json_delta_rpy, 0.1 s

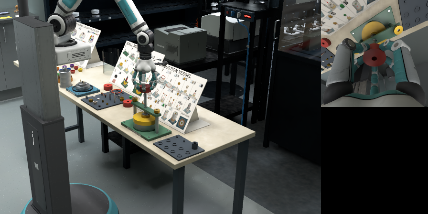R 295 -401 1087, -1 0 -100, -99 -13 0, 50, tips 0 -32 145, 30 -10 145, 19 27 145, -20 27 145, -32 -9 145. Base. Camera -922 -2042 1855, 57 72 -40, 78 -62 1

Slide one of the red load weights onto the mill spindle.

{"arm": {"position": {"x": -0.1, "y": -0.1, "z": -2.2}, "grip": 0.22}}
